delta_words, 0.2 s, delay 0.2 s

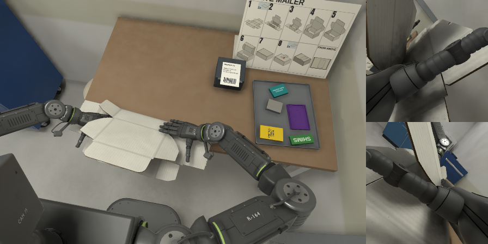R 2 855 316, -23 97 8, -92 -24 31, 81, tips 103 1 26, 23 130 67, 3 132 82, -15 122 82, -33 105 70. L -325 880 360, 19 98 0, -98 19 8, 81, tips 103 -1 27, 26 -122 80, 4 -132 82, -15 -123 81, -32 -104 71. Base. Camera 1652, 1 91 42, 100 -1 0

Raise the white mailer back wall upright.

R down 11 near 2 tipnear 1 ccw 1 tipright 4t500500500i503490515m506486514r500500499l500500500 L left 4 down 11 tipnear 1 tipleft 3t500501499i495496494m497497496r495510509l500500499 B500500500
